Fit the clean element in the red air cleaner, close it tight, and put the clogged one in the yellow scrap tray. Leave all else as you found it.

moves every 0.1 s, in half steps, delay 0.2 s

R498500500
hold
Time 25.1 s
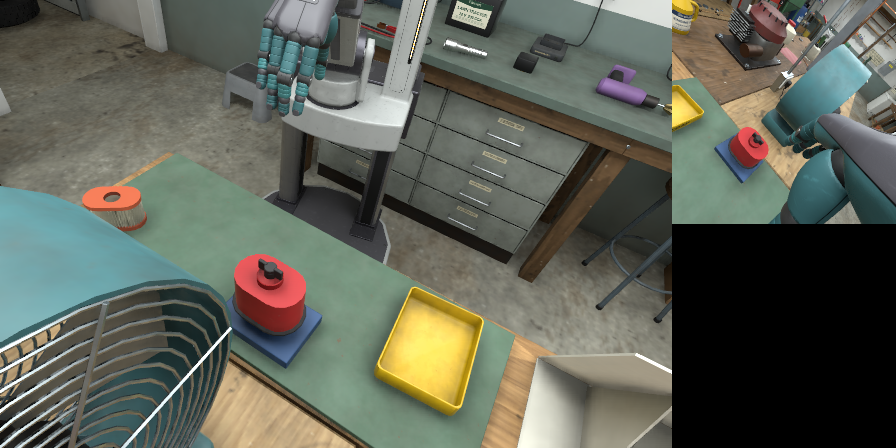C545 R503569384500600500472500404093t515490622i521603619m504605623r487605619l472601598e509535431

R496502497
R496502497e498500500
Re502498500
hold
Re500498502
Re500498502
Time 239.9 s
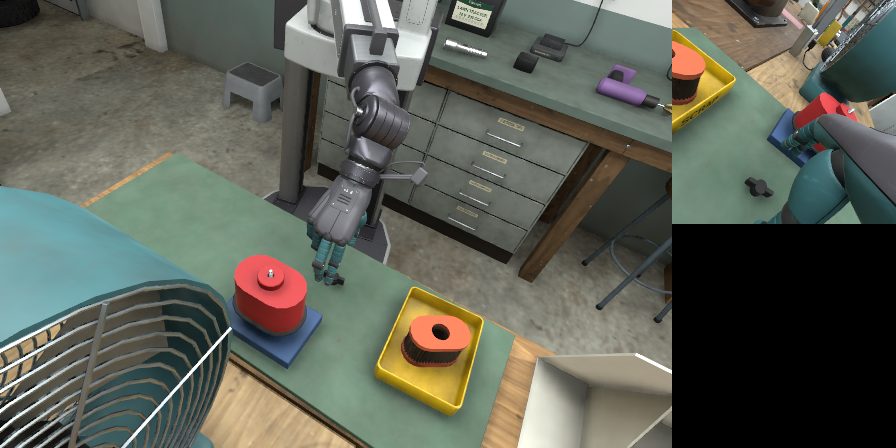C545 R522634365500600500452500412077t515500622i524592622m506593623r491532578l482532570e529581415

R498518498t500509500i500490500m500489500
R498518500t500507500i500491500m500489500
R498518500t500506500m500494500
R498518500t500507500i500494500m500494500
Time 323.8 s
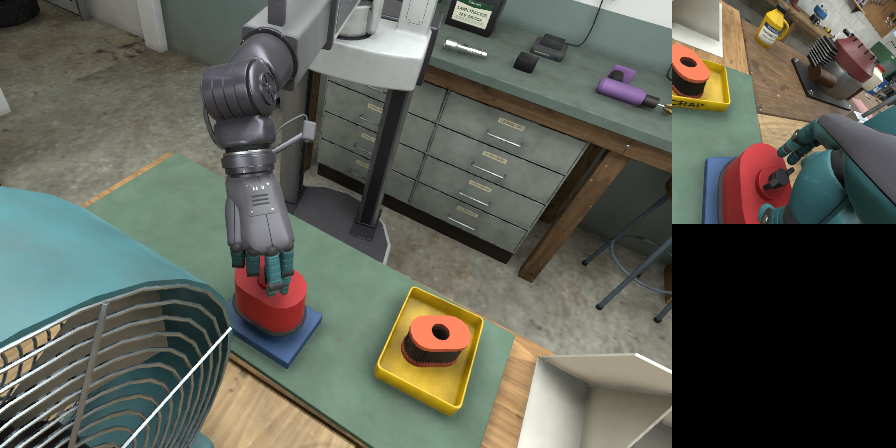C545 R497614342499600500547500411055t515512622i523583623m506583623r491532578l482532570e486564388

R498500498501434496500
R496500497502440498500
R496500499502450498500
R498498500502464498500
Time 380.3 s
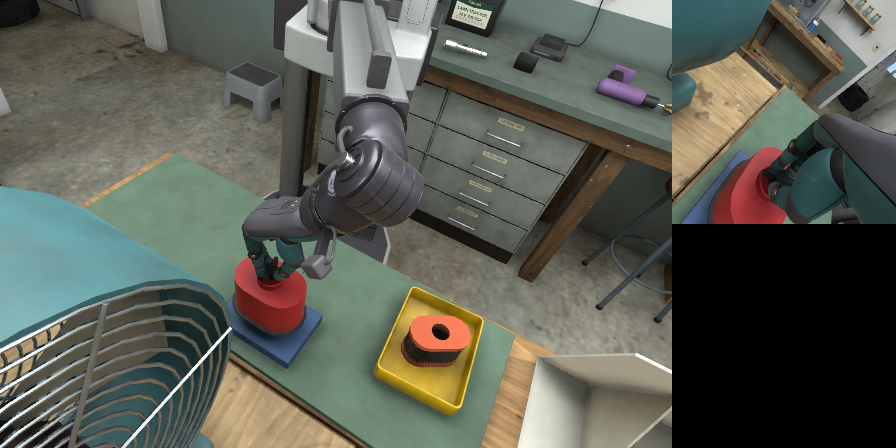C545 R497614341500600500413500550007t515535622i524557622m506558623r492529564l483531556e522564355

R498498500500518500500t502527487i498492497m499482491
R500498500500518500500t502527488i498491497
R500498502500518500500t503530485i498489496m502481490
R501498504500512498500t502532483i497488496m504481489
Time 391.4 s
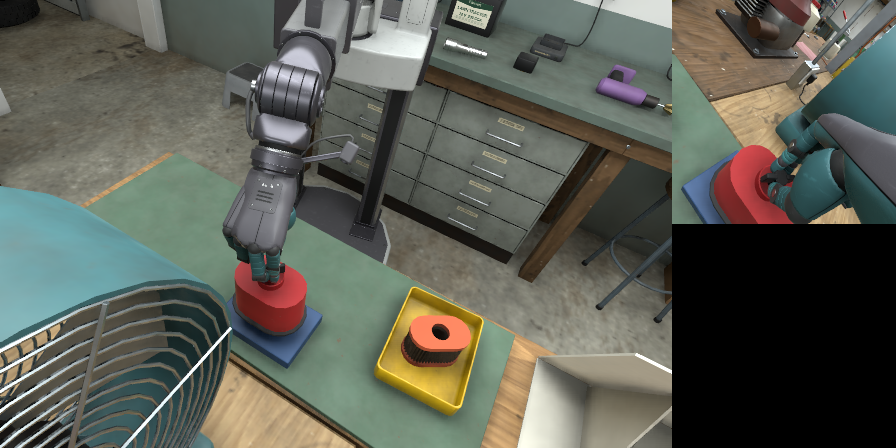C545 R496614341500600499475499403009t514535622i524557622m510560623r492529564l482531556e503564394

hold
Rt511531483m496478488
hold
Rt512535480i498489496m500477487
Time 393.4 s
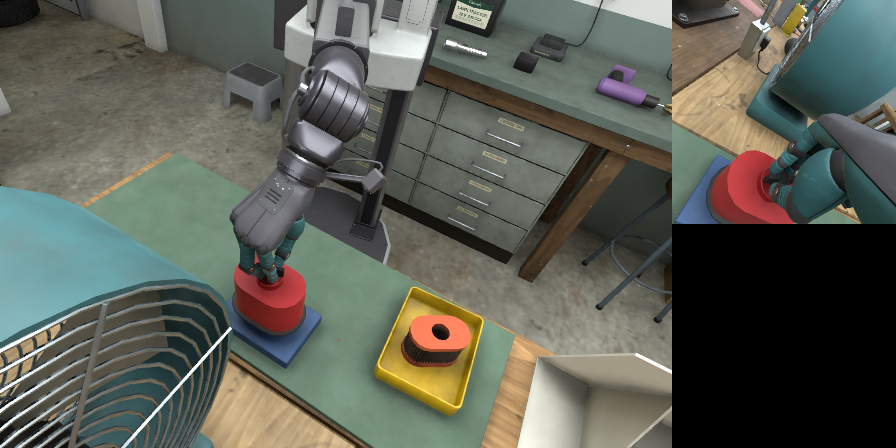C545 R497614341500600499436499423007t513536622i523555621m506560624r492529564l482531556e513564390

R496500501500518500500
R496500501500522500500
R496500501502522498500
R496502501502522498500
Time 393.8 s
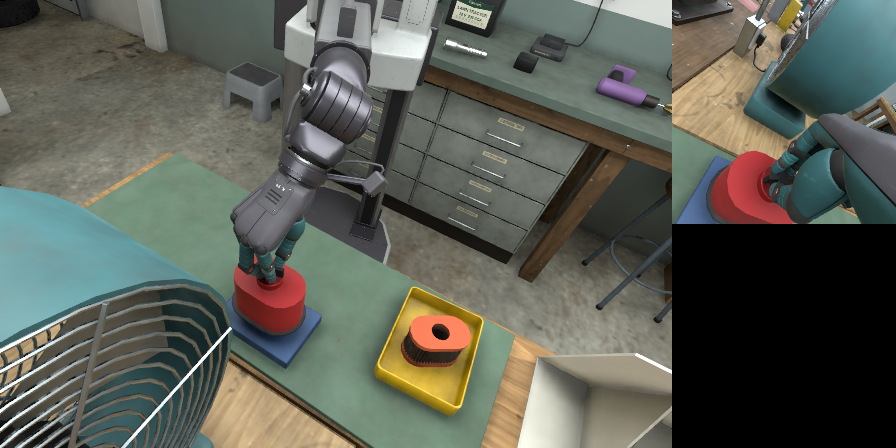C545 R497614341500600499431499428007t513536622i522556621m506560624r492529564l482531556e515564389

R496502501500522500500
R498502502500522500500t517542472m498469481
R498502502502524500500
R496502501502524498500t519543472m498470482
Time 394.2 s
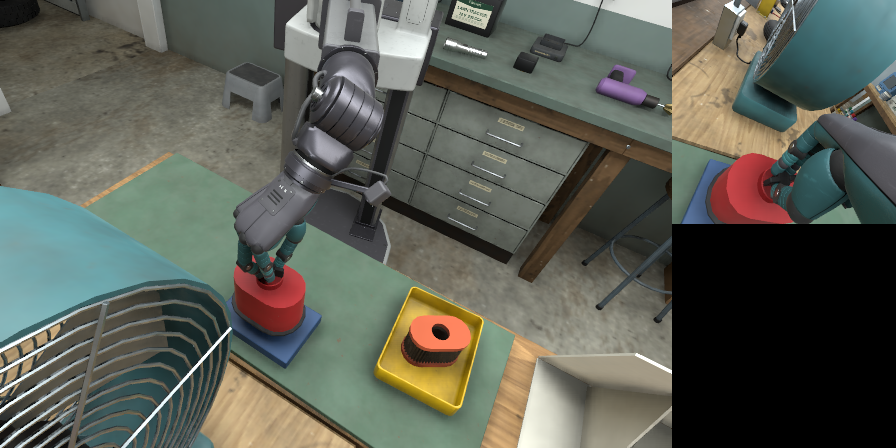C545 R497614341500600499421499438007t511535622i522555621m507561624r492529564l482531556e517564386

R495502503502522498500
R495502503500514498500t516542472i499489495m498468480
Ri499489496m498469481
R498502502
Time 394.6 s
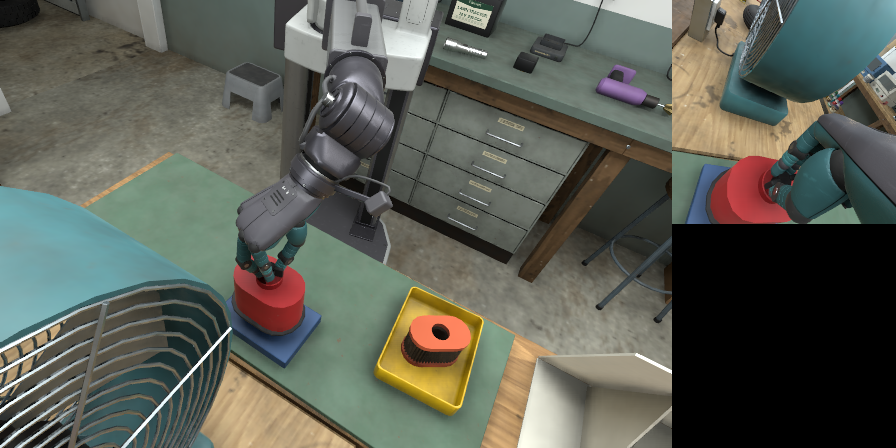C545 R497614341500600500414500450007t513536622i522554621m507561625r492529564l482531556e519564383

hold
Rt514533483i498493498m498475487r500500499
Rt505512496i499498500m499491497
Rt501500500i500501500m500501500r499500500l499500500
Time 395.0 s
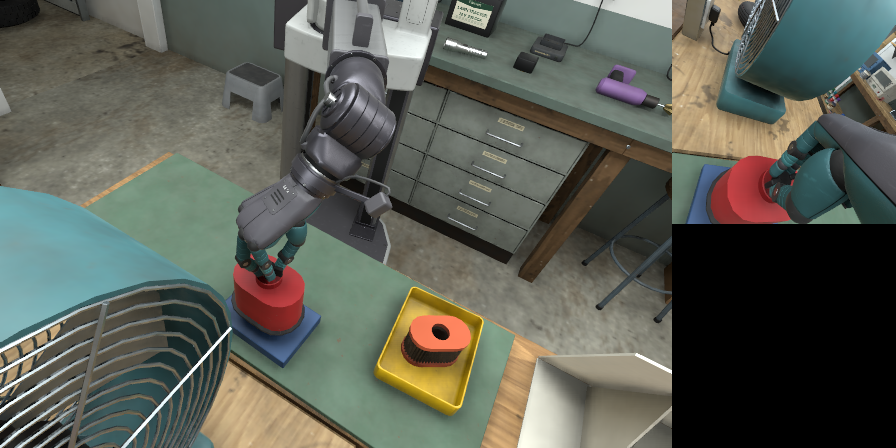C545 R497614341500600499413500450007t513535622i523552620m507562625r492529564l482531556e519564383

Rt501500500r499500500l499500500
Rt501500499i500501500r500500499l501500500
Rt501500499i500501500m500501499r501500500l501500500
R498502502502502500500t502498499i500503501m500503500
Rt502496500i500509502m499505499r500500503l500500502
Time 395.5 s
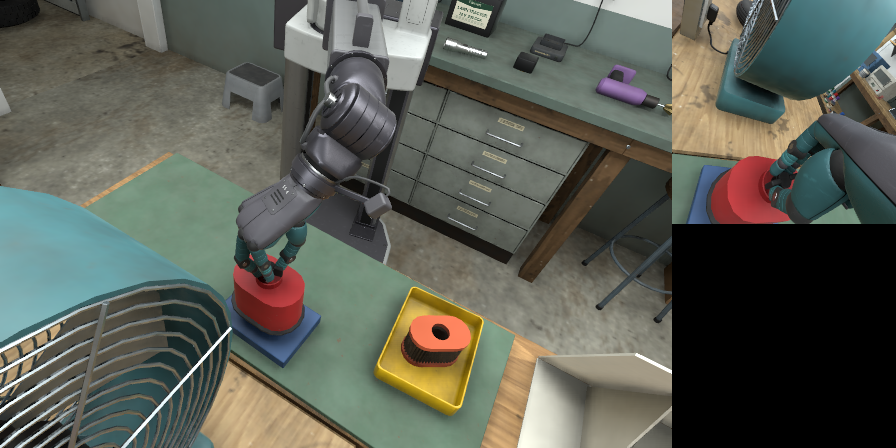C545 R497614341500600499413500451011t512533622i523555621m507564625r492529564l482531556e519564383

Rt503493500i501514502m499507499l500500508
Rt502491500i500516501m499510498r499501509l500501510
Rt501491500i500512500m499509498l501500508
Rt500491500i500510499m500508499l500501507
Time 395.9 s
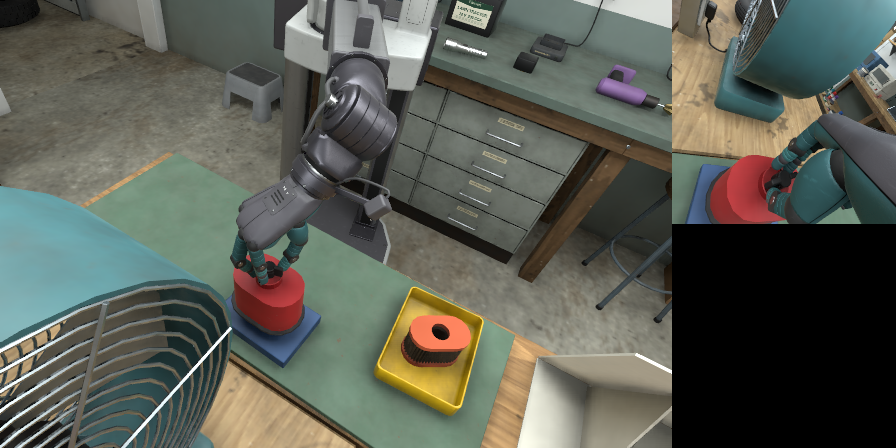C545 R497614341500600500412500452028t515526622i524568624m506571623r492529569l482531562e519564383

Rt500491500i500508500m500507500r500501503
Rm500504501r500501503
Rm500501500r500501503l501501502
Rl501501502
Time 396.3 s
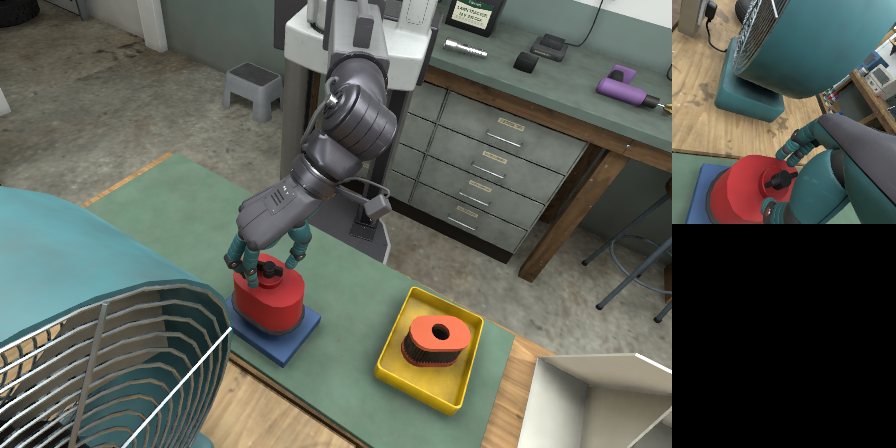C545 R497614341500600500412500452049t515516622i524579623m506581623r491530576l481531568e519564383

Rm500499500
hold
Rl500500501
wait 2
R498488500500498500500t500495500i500505500m500505500
R498474500500496500500t500492500i500509500m500509500
R498458500500492500500t500489500i500511499m500511500
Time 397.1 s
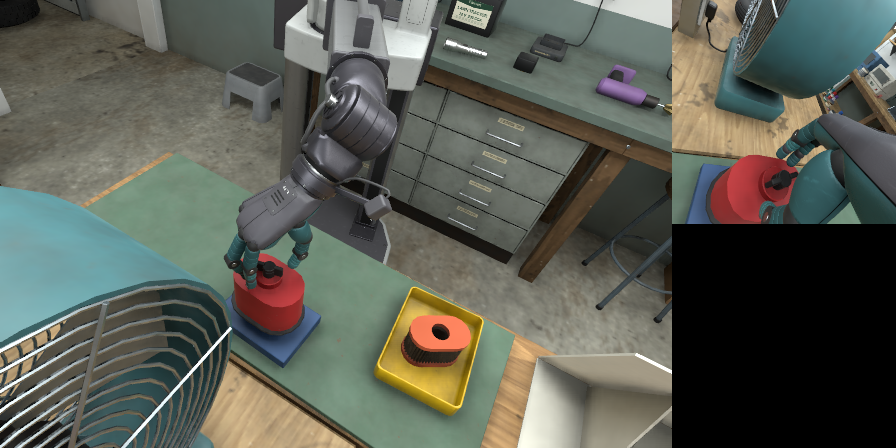C545 R497613341500600500413500451052t515514622i524581623m506581623r491531578l482532570e519564383

R498446500500490498500t500489500i500511498m500512500
R499436506500486498500t500489500i500510498m500511500
R500432514500482500500t500489500i500510497m500511500
R500436526498476500500t500489500i500509497m500510500
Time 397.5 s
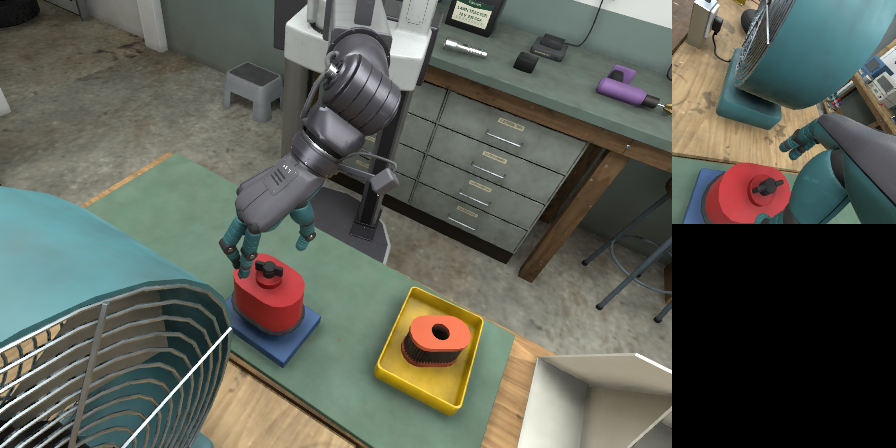C545 R497603342500600501416501445079t515501622i524594622m506595623r491531578l482532570e518554385

R503442537500472500500
R503450547500470500500
R504454555500470500500
R503456559500468498500
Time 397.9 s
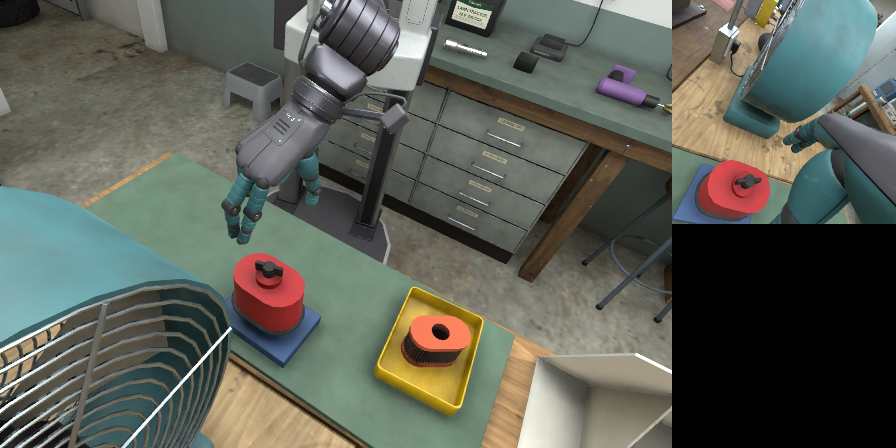C545 R498591347500600500427500432093t515490622i524603619m506604623r491531578l482532570e516546392

R505456557500468498500
R504460553500472500500
R505466547500474500500
R503472535500480498500
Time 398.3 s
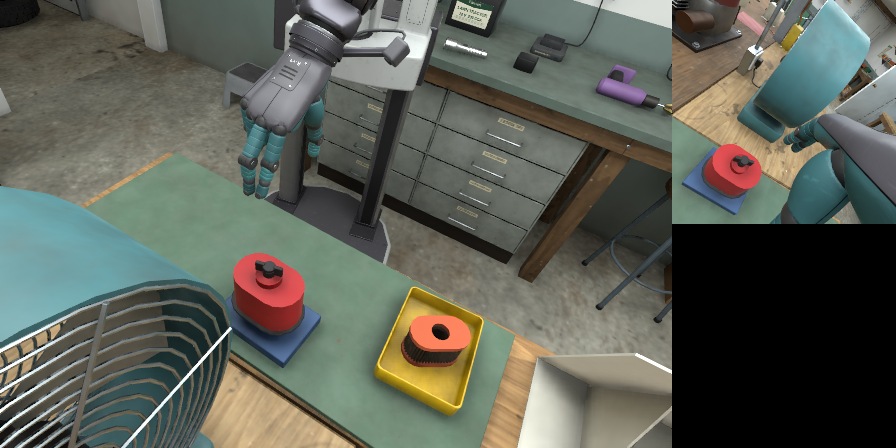C545 R499581361500600500446499416093t515490622i524603619m506605623r491531578l482532570e513537411

R500480524502486498500
R498490512502492500500
hold
hold
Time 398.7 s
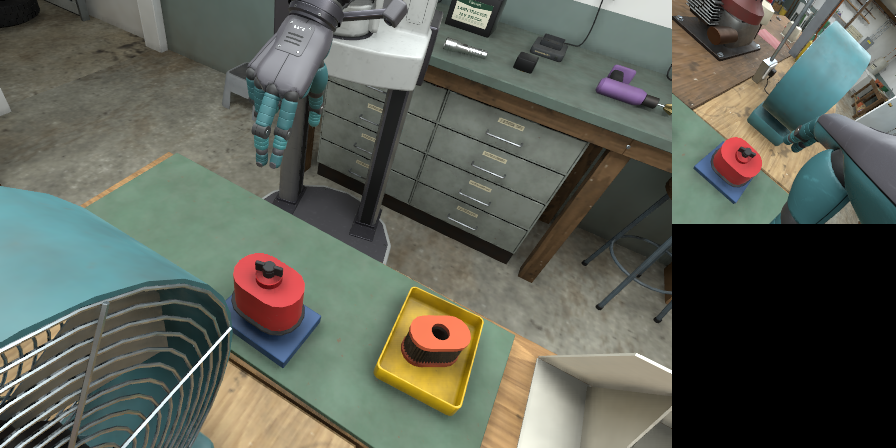C545 R500577367500600500456500410093t515490622i524603619m506605623r491531578l482532570e511534417

hold
hold
hold
hold
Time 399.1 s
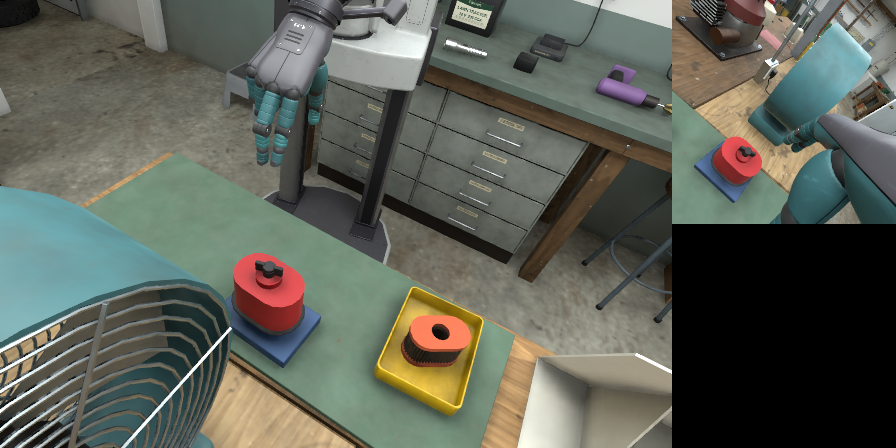C545 R500577367500600500456500410093t515490622i524603619m506605623r491531578l482532570e511534417

hold
hold
hold
hold
